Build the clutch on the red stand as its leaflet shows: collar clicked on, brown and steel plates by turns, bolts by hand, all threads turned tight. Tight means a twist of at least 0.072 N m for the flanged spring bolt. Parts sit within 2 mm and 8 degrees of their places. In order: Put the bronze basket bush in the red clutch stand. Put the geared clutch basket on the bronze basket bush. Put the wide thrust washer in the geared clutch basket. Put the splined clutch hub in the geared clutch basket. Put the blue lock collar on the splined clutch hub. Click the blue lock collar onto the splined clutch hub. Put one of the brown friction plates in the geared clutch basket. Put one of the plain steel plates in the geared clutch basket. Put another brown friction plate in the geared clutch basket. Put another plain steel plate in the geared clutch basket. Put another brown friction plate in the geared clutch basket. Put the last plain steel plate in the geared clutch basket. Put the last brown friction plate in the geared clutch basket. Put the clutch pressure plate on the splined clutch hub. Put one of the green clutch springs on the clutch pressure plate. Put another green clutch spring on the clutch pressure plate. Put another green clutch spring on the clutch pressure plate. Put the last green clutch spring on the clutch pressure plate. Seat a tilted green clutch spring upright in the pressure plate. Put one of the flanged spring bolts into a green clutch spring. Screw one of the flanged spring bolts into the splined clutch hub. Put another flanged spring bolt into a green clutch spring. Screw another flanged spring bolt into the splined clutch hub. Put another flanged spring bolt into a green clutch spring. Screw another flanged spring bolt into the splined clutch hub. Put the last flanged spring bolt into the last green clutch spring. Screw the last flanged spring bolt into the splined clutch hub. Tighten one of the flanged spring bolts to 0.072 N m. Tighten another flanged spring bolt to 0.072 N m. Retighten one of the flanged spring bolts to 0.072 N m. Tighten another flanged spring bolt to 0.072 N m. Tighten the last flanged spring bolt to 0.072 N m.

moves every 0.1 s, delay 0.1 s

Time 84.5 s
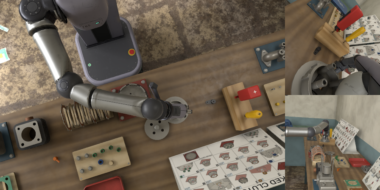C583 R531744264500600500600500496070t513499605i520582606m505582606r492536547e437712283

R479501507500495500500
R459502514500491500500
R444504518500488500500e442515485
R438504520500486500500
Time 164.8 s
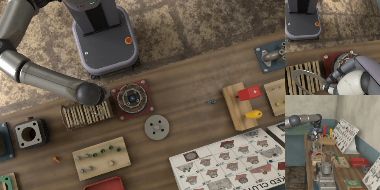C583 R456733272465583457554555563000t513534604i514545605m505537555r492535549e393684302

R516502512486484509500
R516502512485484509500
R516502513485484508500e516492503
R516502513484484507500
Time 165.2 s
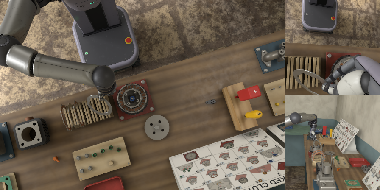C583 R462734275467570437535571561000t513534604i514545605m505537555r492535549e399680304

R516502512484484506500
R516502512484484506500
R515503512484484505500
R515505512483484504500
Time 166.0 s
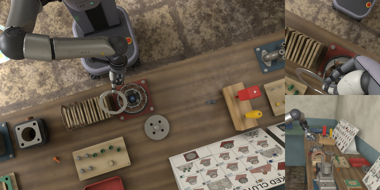C583 R473736282491536407506593535000t513534604i514545605m505537555r492535549e409675307

R514517511483484500500e517501502
R514518511483484500500e519503502
R514519511483484499500
R514521510483484498500
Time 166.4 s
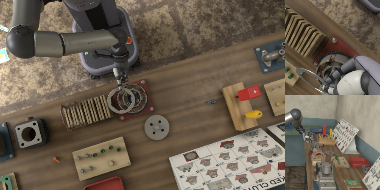C583 R478741285509516402501599516000t513534604i514545605m505537555r492535549e415675308

R514522510483484498500
R512518508486486499500
R508511506
R503504503
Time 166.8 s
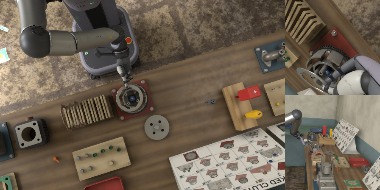C583 R483748288527496404502600496000t513534604i514545605m505537555r492535549e423678309

hold
hold
hold
hold
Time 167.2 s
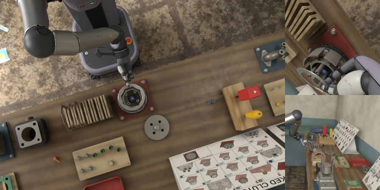C583 R484749289530493405502600494000t513534604i514545605m505537555r492535549e424678309

hold
R500499500
hold
R500499500499500500500
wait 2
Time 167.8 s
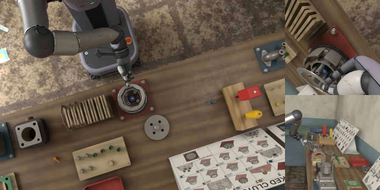C583 R484749289530493405502600494000t513534604i514545605m505537555r492535549e424678309

R501502500499501493500e499507495
R501505499498502488500
R501509499498502488500
R501511499500501492500
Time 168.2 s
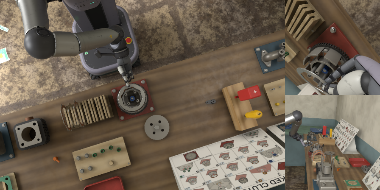C583 R484749288529490405508599492000t513534604i514545605m505537555r492535549e424680308

R501512500501500497500
R501512500502500499500
R500511500
R500509500
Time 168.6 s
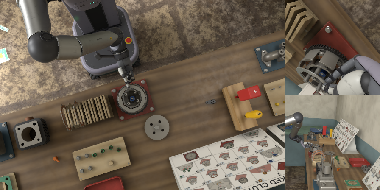C583 R484753288527489404515599493000t513534604i514545605m505537555r492535549e425683307

R500505501
R500503502501500501500
R499503502506500503500
R499504502513500504500e486499496
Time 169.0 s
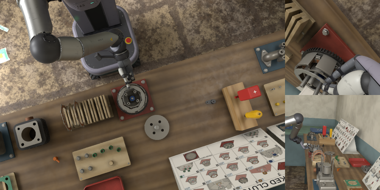C583 R484756288527490404515599494000t512534604i514544605m505537555r492535549e426684306

R499502501517500505500e480496495
R500499500520500506500
R501497500520500506500
R501497500520500505500t501505499i500496499m500501499r500501499
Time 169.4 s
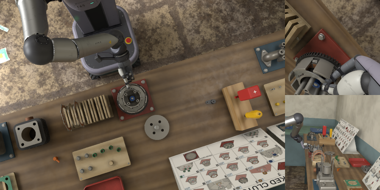C583 R484757288527509404508599511000t513534604i514544605m505537555r492535549e421683305

R501498500514500503500t500502500i500499500m500500499r500501500
Rt500499500i500501500m500499500r500499500
Rt500497500i500502500m500499501r500499501
hold
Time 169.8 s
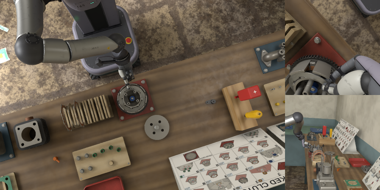C583 R484757288526527407504596529000t512534604i514546605m505537554r492535549e417681305

hold
hold
hold
R499499506
R497499511
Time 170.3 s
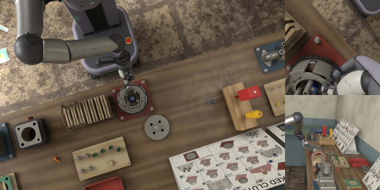C583 R484757288526527407504596529000t512531604i514547605m505536555r492535549e416681305

R496499515e500501500
R495500516e501499501
R495500516e501500501
R495498515501501500500t500496500i499504500m500500502r500500503
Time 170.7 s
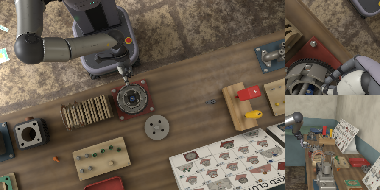C583 R483757292526527407504596529000t512531604i514547605m505536555r492535549e417681305

R494490508506506500500m500499503r500499504
R491482500511511499500t500496500i499504500m500500506r500499505
R488478493515515497500
R485479490516516496500i500502500m500501503r500500502
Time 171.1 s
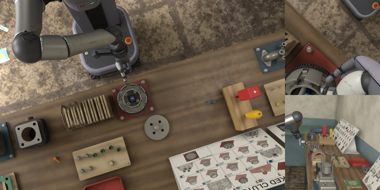C583 R480755295521532408506594534002t512528604i513550605m505536559r492534553e415679305

R482483488516517495500e467502496
R481486487516517495500m500500501r500500501
R478489486516517494500m500500501
R477492485516516493500
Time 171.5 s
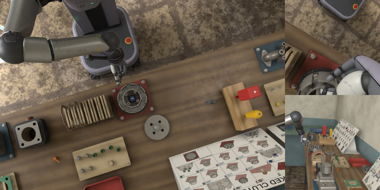C583 R474749292505549413518585549004t512527604i513552605m505537562r492534555e404679304

R475494484516516492500
R474496483515516492500
R472496482515516491500e461515501
R472496482514516490500e461516503
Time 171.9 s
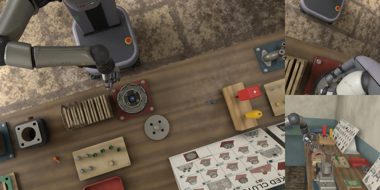C583 R465748286495565424536572559005t512527604i513552605m505536562r492533555e391682304

R471495482514516489500e461518505
R471495482513517488500
R471493482512516487500
R471492482511516487500
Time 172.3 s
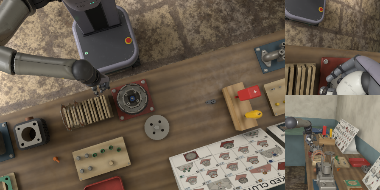C583 R455747280490578438556556562005t512527604i513552605m505536562r492533555e378687305

R470491482510516486500
R470491482510516485500
R471491483509516485500
R473491484508515484500
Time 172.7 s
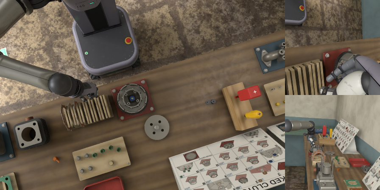C583 R445744274493587451575537555005t512527604i513552605m505536562r492533555e365692310

R475491485507515484500
R476492486507515483500
R479493488506516483500
R482494490505515484500
